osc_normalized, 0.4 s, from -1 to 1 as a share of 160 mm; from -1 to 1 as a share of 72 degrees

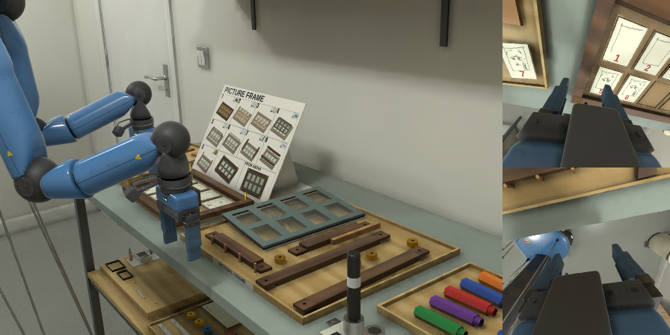R 442 -394 941, 0 0 -100, 36 -93 0, 94. L 404 226 920, 0 -1 -100, 43 -90 1, 64. Base. Camera 365 -1520 1470, 19 93 -31, 97 -22 -5

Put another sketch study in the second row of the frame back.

[0.000, 0.000, 0.000, 0.000, 0.000, 0.000, -1.00, -0.157, 0.464, -0.007, 0.004, 0.002, 0.055, -0.37, 0.000, 0.000, 0.000]
